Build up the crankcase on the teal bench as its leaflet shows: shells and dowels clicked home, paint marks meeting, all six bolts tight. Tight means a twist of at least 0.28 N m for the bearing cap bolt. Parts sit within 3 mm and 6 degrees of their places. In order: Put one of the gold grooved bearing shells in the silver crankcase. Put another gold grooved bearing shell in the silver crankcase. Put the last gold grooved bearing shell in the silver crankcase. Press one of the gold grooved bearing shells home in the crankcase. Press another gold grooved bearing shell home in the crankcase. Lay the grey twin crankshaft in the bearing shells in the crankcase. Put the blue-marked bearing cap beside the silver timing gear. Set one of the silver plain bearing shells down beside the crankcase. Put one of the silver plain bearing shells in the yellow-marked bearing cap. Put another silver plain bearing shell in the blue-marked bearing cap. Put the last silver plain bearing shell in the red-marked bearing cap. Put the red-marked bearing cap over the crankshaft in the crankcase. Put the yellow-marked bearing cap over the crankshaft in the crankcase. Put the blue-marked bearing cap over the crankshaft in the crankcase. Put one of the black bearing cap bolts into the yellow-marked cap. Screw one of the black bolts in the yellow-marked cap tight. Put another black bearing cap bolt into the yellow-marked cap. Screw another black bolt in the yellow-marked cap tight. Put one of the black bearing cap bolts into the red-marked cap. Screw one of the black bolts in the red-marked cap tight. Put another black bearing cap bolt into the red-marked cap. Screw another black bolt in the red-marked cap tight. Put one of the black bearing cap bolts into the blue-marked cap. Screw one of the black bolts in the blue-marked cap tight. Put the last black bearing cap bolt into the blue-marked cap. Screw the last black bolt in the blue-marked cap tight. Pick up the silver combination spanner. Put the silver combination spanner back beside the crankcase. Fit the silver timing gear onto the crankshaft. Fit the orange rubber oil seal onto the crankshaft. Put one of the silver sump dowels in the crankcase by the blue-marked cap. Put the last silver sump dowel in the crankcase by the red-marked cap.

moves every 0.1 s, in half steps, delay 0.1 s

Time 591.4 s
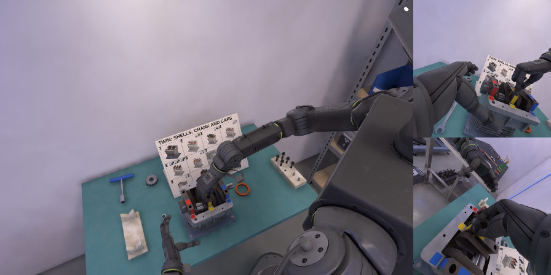C546 R488687354500600500413500451000t504532604i521546606m505538558r492534552l482534547e575635398 L468687324550535579578520441081t512525595i518396595m503396596r490396593l476399575e472619234

Ri496493497
Rt509507498
Rt509508497i496491496
Ri497491496
hold
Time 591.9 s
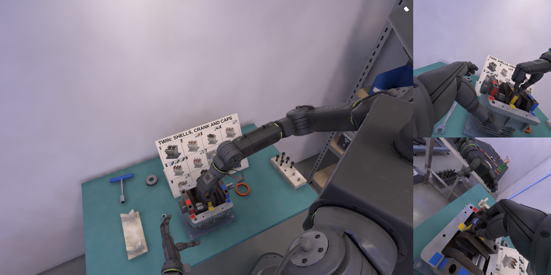C546 R488687354500600500413500451002t508529605i517549606m505538558r492534552l482534547e575635398 L468687324550535579578520441081t512525595i518396595m503396596r490396593l476399575e472619234

Rt507511497
Ri500489497
Rt502498500i498502500
Rt502495500i498504500
R504500500t500495499i499504499
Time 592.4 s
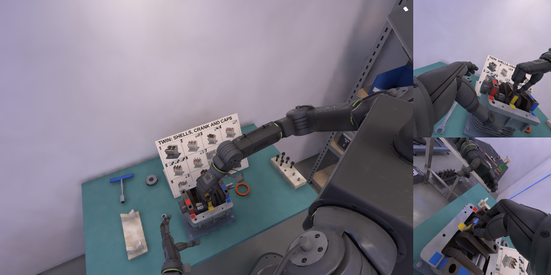C546 R488687354500600500413500451004t513528605i514550606m505538558r492534552l482534547e575635398 L468687324550535579578520441081t512525595i518396595m503396596r490396593l476399575e472619234

Rt496498500i504502500
Rt491501500i509499500
Rt489505500i510496500
Rt493506500i507494500
Rt499508499i501493499
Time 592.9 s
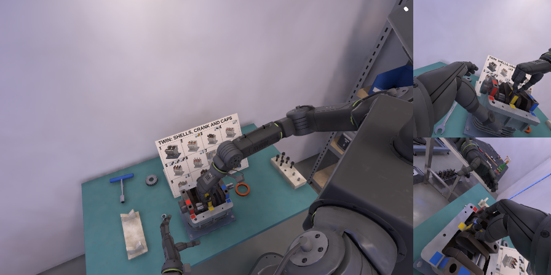C546 R489687354500600500413500451007t505525605i521552606m505538558r492534552l482534547e575635398 L468687324550535579578520441081t512525595i518396595m503396596r490396593l476399575e472619234

Rt505509499i496490498
Rt508510499i494489497
Rt509506499i496492497
hold
Ri497493497
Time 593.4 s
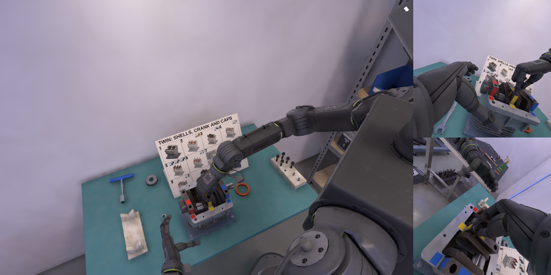C546 R489687354500600500413500451000t504531605i521547606m505538558r492534552l482534547e575635398 L468687324550535579578520441081t512525595i518396595m503396596r490396593l476399575e472619234

Rt509507498i496492497
Ri495491496
Rt509508497
Ri497490496
Rt507510496
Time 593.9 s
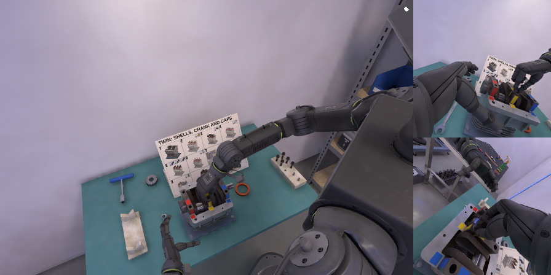C546 R489687354500600500413500451002t508529605i517549606m505538558r492534552l482534547e575635398 L468687324550535579578520441081t512525595i518396595m503396596r490396593l476399575e472619234

hold
Rt502499500i499500500
Rt501496500i499503500
Rt501496500i499504500
Rt497497499i502502499
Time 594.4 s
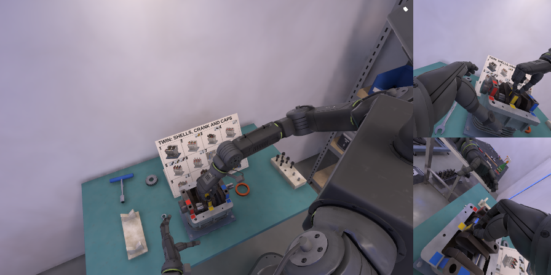C546 R489687354500600500413500451006t513526605i513551606m505538558r492534552l482534547e575635398 L468687324550535579578520441081t512525595i518396595m503396596r490396593l476399575e472619234

Rt492500500i507500500
Rt489503500i510497500
Rt490505500i509495500
Rt497507500i504494499
Rt504509499i498492498
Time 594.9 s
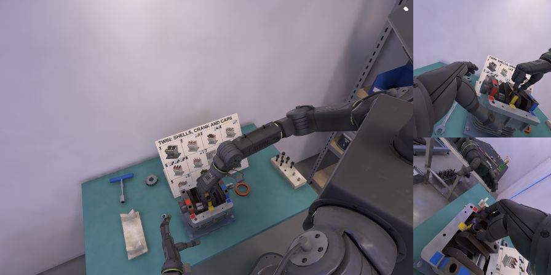C546 R489687354500600500413500451006t504526605i521552606m505538558r492534552l482534547e575635398 L468687324550535579578520441081t512525595i518396595m503396596r490396593l476399575e472619234

Rt508510499i494489497
Rt509506499i495492498
hold
Rt509506499i497493497
Rt508507498i496492496
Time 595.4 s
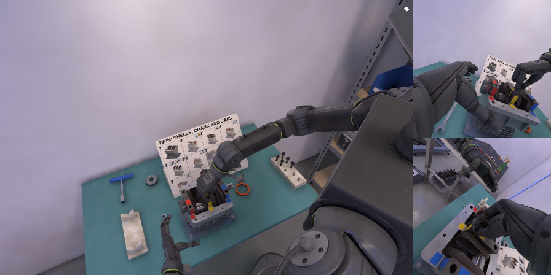C546 R489687354500600500413500451000t505531605i521547606m505538558r492534552l482534547e575635398 L468687324550535579578520441081t512525595i518396595m503396596r490396593l476399575e472619234

Rt508507497
Rt508508497i496491496
Rt508509497
hold
Rt506511497
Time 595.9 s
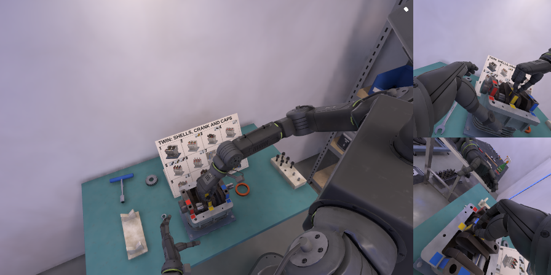C546 R488687354500600500413500451002t510529605i515549606m505538558r492534552l482534547e575635398 L468687324550535579578520441081t512525595i518396595m503396596r490396593l476399575e472619234

Rt503500500i499500500
Rt502497500i498502500
Rt502495500i498504500
Rt499496499i500503499
Rt494498500i505501500
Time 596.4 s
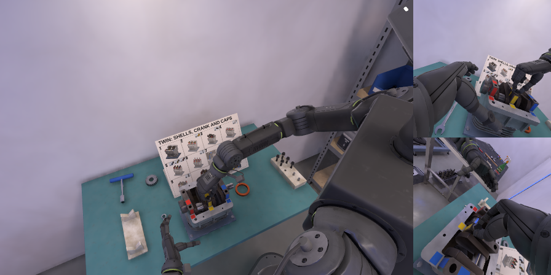C546 R489687354500600500413500451007t513526605i513552606m505538558r492534552l482534547e575635398 L468687324550535579578520441081t512525595i518396595m503396596r490396593l476399575e472619234

Rt490502500i509498500
Rt490505500i510495500
Rt494507500i506494500
Rt501508499i500492499
Rt506510499i495490498
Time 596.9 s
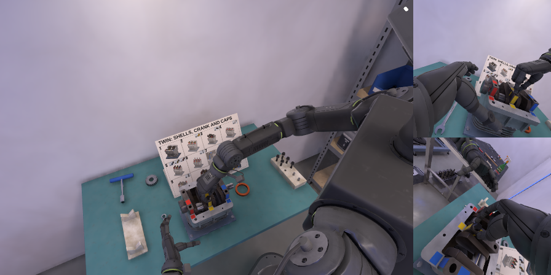C546 R489687354500600500413500451003t502527605i524549606m505538558r492534552l482534547e575635398 L468687324550535579578520441081t512525595i518396595m503396596r490396593l476399575e472619234

Rt508510498i494489496
Rt509506499i496492497
Ri497493497
Ri497492497
Rt508507498i496492497
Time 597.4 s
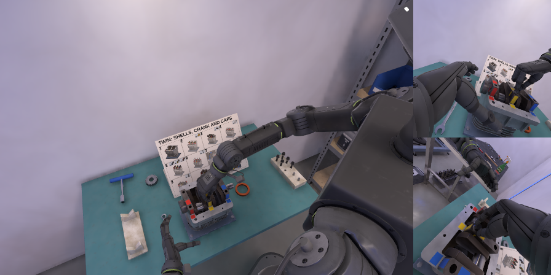C546 R489687354500600500413500451000t505531605i521547606m505538558r492534552l482534547e575635398 L468687324550535579578520441081t512525595i518396595m503396596r490396593l476399575e472619234

Rt509508497i496491496
Ri496490496
hold
Rt507510496
hold
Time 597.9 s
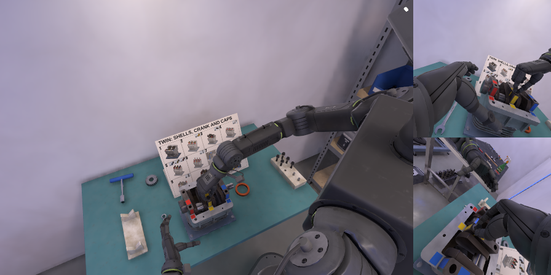C546 R488687354500600500413500451003t511528605i515550606m505538558r492534552l482534547e575635398 L468687324550535579578520441081t512525595i518396595m503396596r490396593l476399575e472619234

Rt502499500i499501500
Rt501496500i499504500
Rt500496500i499504499
Rt496497500i503502499
R502500500t492500500i508499500
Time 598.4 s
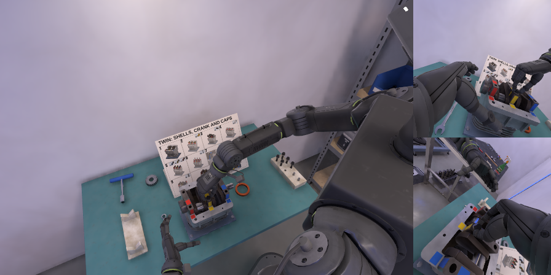C546 R489687354500600500413500451007t514526605i513552606m505538558r492534552l482534547e575635398 L468687324550535579578520441081t512525595i518396595m503396596r490396593l476399575e472619234

Rt489504500i510496500
Rt492506500i508494500
Rt498507499i502494499
Rt505509499i497491498
Rt508510498i494490497
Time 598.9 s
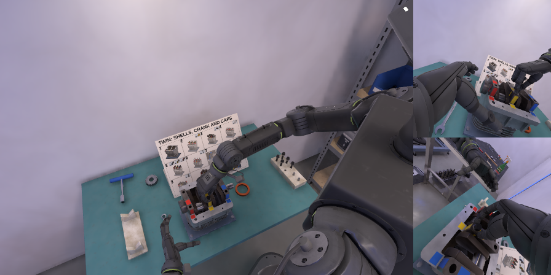C546 R488687354500600500413500451001t502529605i524548605m505538558r492534552l482534547e575635398 L468687324550535579578520441081t512525595i518396595m503396596r490396593l476399575e472619234

Rt508506500i495492498
Rt508506499
Rt508506499i497492497
Rt508507498
Rt509508497i497491496
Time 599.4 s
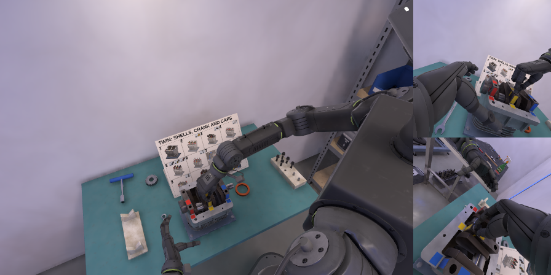C546 R488687354500600500413500451000t506530605i520547606m505538558r492534552l482534547e575635398 L468687324550535579578520441081t512525595i518396595m503396596r490396593l476399575e472619234

Ri496491496
Rt508509497
Rt507510497
Rt506511496
Rt503499500i499500500
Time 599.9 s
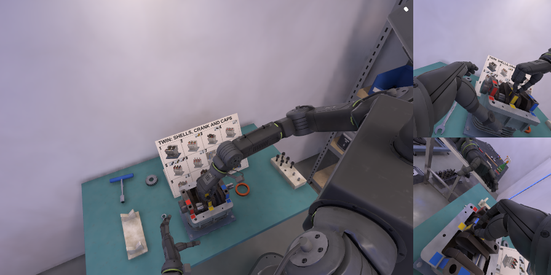C546 R488687354500600500413500451003t511528605i515549606m505538558r492534552l482534547e575635398 L468687324550535579578520441081t512525595i518396595m503396596r490396593l476399575e472619234

Rt502496500i498503500
Rt502495500i498504500
Rt499497499i501503499
Rt494499500i506500500
Rt489503500i509497500
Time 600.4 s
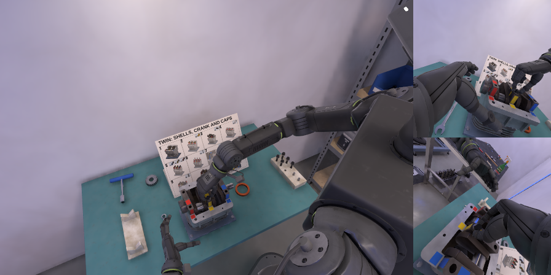C546 R489687354500600500413500451009t513524605i513553606m505538558r492534552l482534547e575635398 L468687324550535579578520441081t512525595i518396595m503396596r490396593l476399575e472619234

Rt489505500i509495500
Rt495507499i505494499
Rt502509499i499492498
Rt508510499i495490497
Rt508509499i494490497
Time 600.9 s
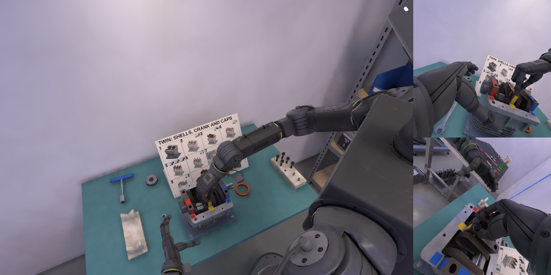C546 R488687354500600500413500451000t503531604i523547605m505538558r492534552l482534547e575635398 L468687324550535579578520441081t512525595i518396595m503396596r490396593l476399575e472619234

Rt509505500i496492498
Rt509506499i497492497
Ri497492497
Rt508507497
Rt508508497i496491496
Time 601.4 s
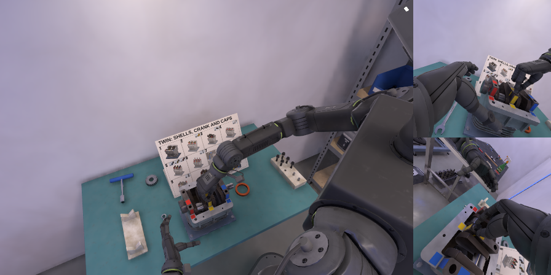C546 R488687354500600500413500451000t506530605i520548606m505538558r492534552l482534547e575635398 L468687324550535579578520441081t512525595i518396595m503396596r490396593l476399575e472619234

Rt508509497
Rt508510497i497490496
hold
hold
Rt502498500i499502500
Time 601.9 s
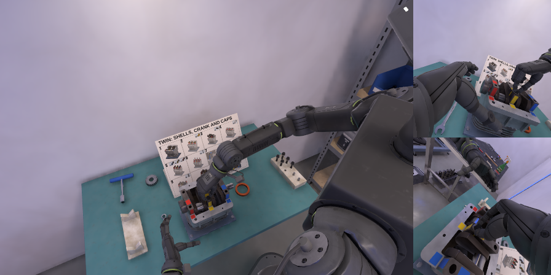C546 R488687354500600500413500451003t512528605i514550606m505538558r492534552l482534547e575635398 L468687324550535579578520441081t512525595i518396595m503396596r490396593l476399575e472619234

Rt501495500i499504500
Ri500504500
Rt495498499i504502499
Rt491501500i509499500
Rt489504500i510496500
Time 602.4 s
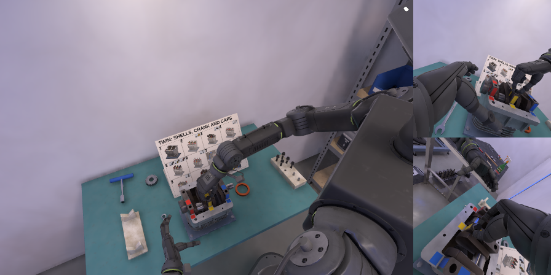C546 R489687354500600500413500451009t512524605i514553606m505538558r492534552l482534547e575635398 L468687324550535579578520441081t512525595i518396595m503396596r490396593l476399575e472619234

Rt493506500i507494500
Rt500508499i501493499
Rt506510499i496490498
Rt508510498i494489497
Rt508506499i495492497
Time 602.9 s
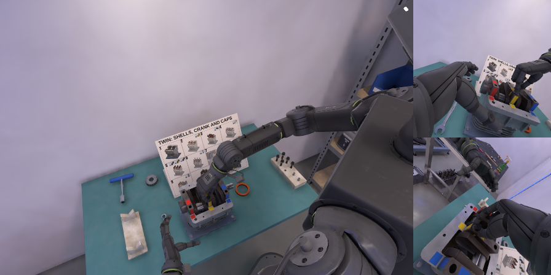C546 R488687354500600500413500451000t504531604i523547606m505538558r492534552l482534547e575635398 L468687324550535579578520441081t512525595i518396595m503396596r490396593l476399575e472619234

Rt508506499
Rt509506499i497492497
Rt508507498i497492497
Rt509508497
Ri497491496
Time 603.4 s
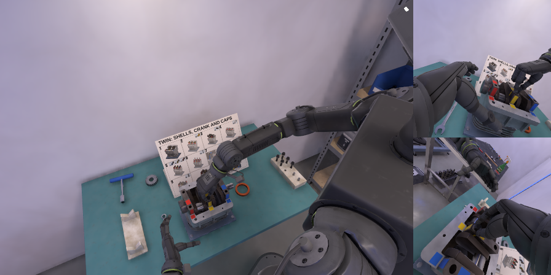C546 R488687354500600500413500451001t507530605i519548606m505538558r492534552l482534547e575635398 L468687324550535579578520441081t512525595i518396595m503396596r490396593l476399575e472619234

Rt508509497i497490496
Rt507510497
hold
Rt502499500i499500500
Rt501496500i499504500
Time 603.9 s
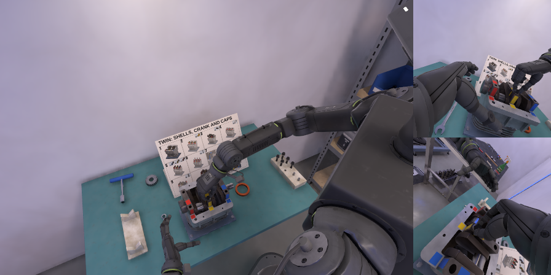C546 R488687354500600500413500451003t512528605i514550606m505538558r492534552l482534547e575635398 L468687324550535579578520441081t512525595i518396595m503396596r490396593l476399575e472619234

Rt501496499
Rt497497499i502502499
Rt493500500i507500500
Rt489503500i510497500
Rt490505500i509495500
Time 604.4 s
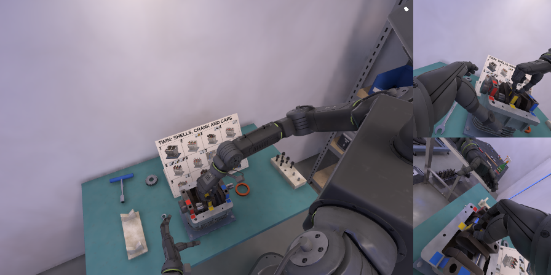C546 R489687354500600500413500451009t510524604i516553606m505538558r492534552l482534547e575635398 L468687324550535579578520441081t512525595i518396595m503396596r490396593l476399575e472619234

Rt496507500i503494499
Rt504509499i498492498
Rt509511498i495490497
Rt509506499i495492498
hold
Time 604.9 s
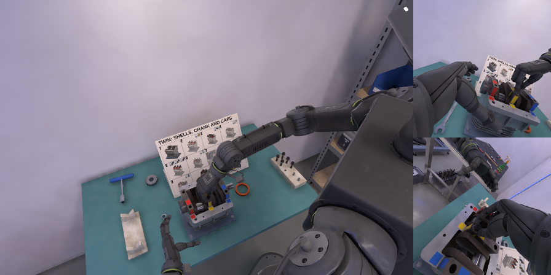C546 R488687354500600500413500451000t504532604i522546605m505538558r492534552l482534547e575635398 L468687324550535579578520441081t512525595i518396595m503396596r490396593l476399575e472619234

Rt508505499
Rt508507498
Rt508507497i496492496
R504500500t509508497i496491496
Ri496491496
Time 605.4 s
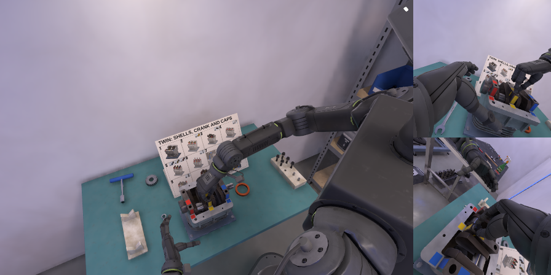C546 R488687354500600500413500451000t507530604i519548606m505538558r492534552l482534547e575635398 L468687324550535579578520441081t512525595i518396595m503396596r490396593l476399575e472619234

Rt508510497
hold
Rt503500500i499500500
Rt502497500i499502500
Rt502495500i499504500
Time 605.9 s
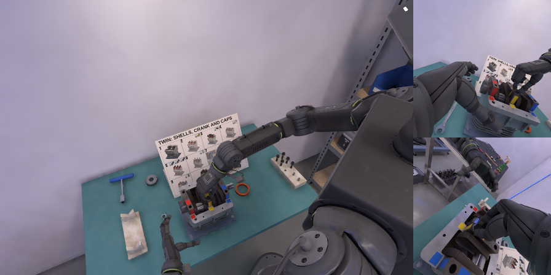C546 R488687354500600500413500451003t512528605i513550606m505538558r492534552l482534547e575635398 L468687324550535579578520441081t512525595i518396595m503396596r490396593l476399575e472619234

Rt499497500i501503500
Rt494499500i505501500
Rt490502500i509498500
Rt490505500i510495500
Rt494506499i506494499
